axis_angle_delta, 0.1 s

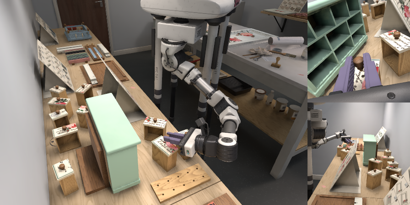R 641 164 153, -4 -98 -21, -100 4 0, 16. Base. Camera 1205 406 718, -73 -40 -55, -48 88 0

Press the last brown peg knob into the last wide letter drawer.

position: 0.0 -0.5 -0.8; rotation: -0.99 -0.14 -0.05 0.5; gripper: 0.0
